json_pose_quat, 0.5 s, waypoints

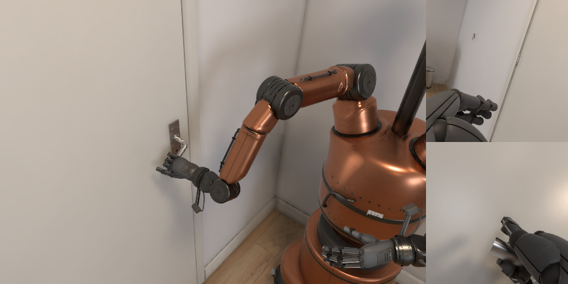R 526 -503 938, -20 -80 -56, 38 -59 71, 0, tips 46 84 66, 18 42 70, 4 44 64, -10 49 71. L 493 35 1015, -4 -94 -34, -99 8 -12, 81, tips 13 10 103, 18 -89 104, 3 -89 105, -11 -90 102. Camera 1049 139 1685, -59 -52 -62, -66 75 0
{"right": {"position": [0.526, -0.503, 0.938], "rotation": [0.434, 0.874, 0.129, -0.176], "gripper": 0.000, "thumb": [0.046, 0.084, 0.066], "index": [0.018, 0.042, 0.070], "middle": [0.004, 0.044, 0.064], "ring": [-0.010, 0.049, 0.071]}, "left": {"position": [0.493, 0.035, 1.015], "rotation": [0.387, 0.530, -0.626, 0.422], "gripper": 0.081, "thumb": [0.013, 0.010, 0.103], "index": [0.018, -0.089, 0.104], "middle": [0.003, -0.089, 0.105], "ring": [-0.011, -0.090, 0.102]}}

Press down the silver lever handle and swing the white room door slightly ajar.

{"right": {"position": [0.538, -0.424, 0.934], "rotation": [0.415, 0.886, 0.101, -0.178], "thumb": [0.047, 0.084, 0.066], "index": [0.018, 0.039, 0.066], "middle": [0.004, 0.043, 0.059], "ring": [-0.011, 0.047, 0.067]}, "left": {"position": [0.493, 0.034, 1.015]}}
